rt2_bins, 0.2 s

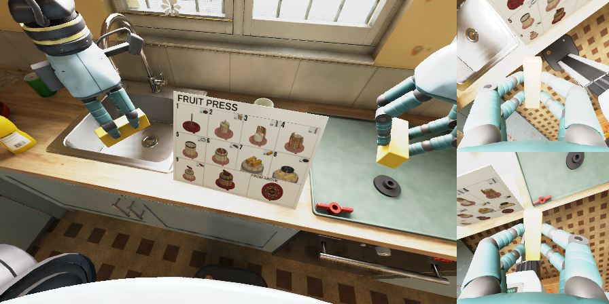R 347 -232 1275, 1 0 -100, -38 -92 0, 19, tips 19 -17 130, 19 18 130, -19 18 130, -19 -18 130. L 345 239 1250, 0 0 -100, -65 -76 0, 19, tips 19 17 130, 19 -18 131, -19 -18 131, -19 17 130. Base. Head 7 53. Camera 127 11 1488, 59 7 -80, 12 -99 0

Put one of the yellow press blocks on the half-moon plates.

0 128 128 128 128 128 128 244 128 128 128 128 128 128 128 128 128 128 128 128 128 128 128 128 128 128 245 128 128 128 128 128 128 128 128 128 128 128 128 125 169 130 128 128
